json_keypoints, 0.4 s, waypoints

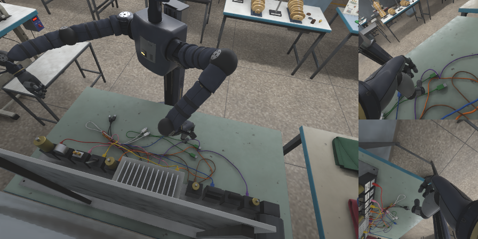R 657 -242 154, -24 91 -34, 9 -33 -94, 10, tips 18 29 107, 18 65 108, 6 43 74, -10 41 66, -22 40 59. L 312 477 114, -5 25 -97, 98 19 0, 13, tips 17 -27 106, 17 -67 107, 6 -43 74, -10 -40 66, -22 -39 60. Base. Camera 684 677 862, -46 -34 -82, -65 76 5
{"right": {"points": [684.8, -351.5, 194.5, 655.2, -237.3, 168.1, 657.9, -247.3, 139.4], "thumb": [17.7, 28.6, 106.6], "index": [17.9, 65.0, 107.9], "middle": [6.0, 43.2, 74.2], "ring": [-10.1, 40.5, 65.8], "little": [-21.7, 39.6, 59.4]}, "left": {"points": [318.2, 447.0, 229.9, 328.5, 480.6, 114.0, 296.2, 474.3, 114.0], "thumb": [17.2, -27.1, 106.0], "index": [17.3, -66.6, 107.5], "middle": [6.5, -43.4, 74.1], "ring": [-10.0, -40.1, 65.9], "little": [-21.6, -38.8, 59.8]}, "base": [0.0, 0.0, 0.000]}

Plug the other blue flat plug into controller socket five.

{"right": {"points": [684.8, -351.3, 194.4, 655.1, -237.0, 168.0, 657.8, -247.1, 139.3], "thumb": [17.4, 28.3, 106.1], "index": [17.9, 65.6, 107.9], "middle": [5.9, 43.5, 73.9], "ring": [-10.0, 40.5, 65.9], "little": [-21.6, 39.6, 59.5]}, "left": {"points": [334.2, 392.7, 216.8, 329.1, 427.7, 100.9, 302.9, 407.9, 100.8], "thumb": [17.1, -27.2, 105.9], "index": [16.9, -66.4, 107.3], "middle": [5.7, -43.1, 74.1], "ring": [-10.0, -40.0, 65.7], "little": [-21.4, -38.8, 59.9]}}
